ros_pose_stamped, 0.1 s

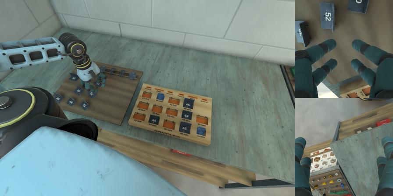R 332 -370 323, 0 0 -100, 0 100 0, 112, tips 19 -66 131, 19 66 131, -19 66 131, -19 -66 131. L 304 474 93, 6 -3 -100, 99 -13 7, 23, tips 18 20 131, 19 -19 131, -19 -19 131, -19 20 131. Base. Head 36 56. Camera 109 42 602, 45 33 -83, 59 -81 0
right_pose: {position: {x: 0.3323, y: -0.3703, z: 0.3231}, orientation: {x: 0.000, y: -1.000, z: 0.001, w: 0.001}}
right_gripper: {position: 0.1117}
right_thumb: {thumb_x: 0.0186, thumb_y: -0.0659, thumb_z: 0.1311}
right_index: {index_x: 0.0186, index_y: 0.0657, index_z: 0.1312}
right_middle: {middle_x: -0.0186, middle_y: 0.0657, middle_z: 0.1312}
right_ring: {ring_x: -0.0186, ring_y: -0.0657, ring_z: 0.1312}
left_pose: {position: {x: 0.3045, y: 0.4741, z: 0.0933}, orientation: {x: 0.752, y: 0.658, z: 0.015, w: 0.032}}
left_gripper: {position: 0.0229}
left_thumb: {thumb_x: 0.0184, thumb_y: 0.0198, thumb_z: 0.1306}
left_index: {index_x: 0.0186, index_y: -0.0193, index_z: 0.1311}
left_middle: {middle_x: -0.0186, middle_y: -0.0194, middle_z: 0.1306}
left_ring: {ring_x: -0.0186, ring_y: 0.0198, ring_z: 0.1307}
base: {forward: 0.0000, left: 0.0000, turn_left: 0.000}
head: {pan: 0.628, tilt: 0.976}

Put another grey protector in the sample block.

right_pose: {position: {x: 0.3324, y: -0.3704, z: 0.3230}, orientation: {x: 0.000, y: -1.000, z: 0.001, w: 0.001}}
right_thumb: {thumb_x: 0.0186, thumb_y: -0.0658, thumb_z: 0.1312}
left_pose: {position: {x: 0.2938, y: 0.5170, z: 0.0776}, orientation: {x: 0.769, y: 0.638, z: 0.023, w: 0.033}}
left_gripper: {position: 0.0232}
left_thumb: {thumb_x: 0.0184, thumb_y: 0.0202, thumb_z: 0.1306}
left_index: {index_x: 0.0186, index_y: -0.0194, index_z: 0.1311}
left_middle: {middle_x: -0.0186, middle_y: -0.0202, middle_z: 0.1306}
left_ring: {ring_x: -0.0186, ring_y: 0.0199, ring_z: 0.1306}
base: {forward: -0.0001, left: 0.0001, turn_left: 0.000}
